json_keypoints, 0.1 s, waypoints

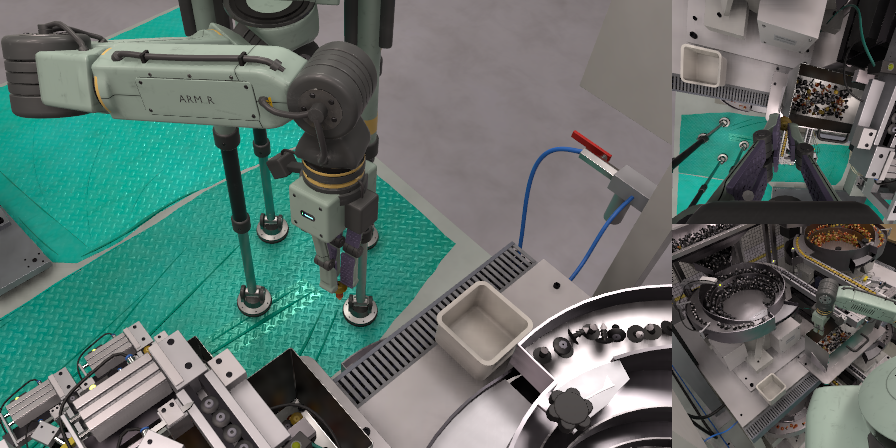R 619 131 372, 18 2 -98, 83 -55 14, 9. Camera 1038 176 1029, -60 -6 -80, -10 100 0
{"arm": {"points": [597.2, 129.0, 489.9, 606.6, 139.2, 369.9, 630.5, 123.4, 373.9]}}

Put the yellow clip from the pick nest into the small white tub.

{"arm": {"points": [515.2, 173.5, 444.0, 540.1, 203.1, 329.5, 563.8, 187.4, 334.2]}}
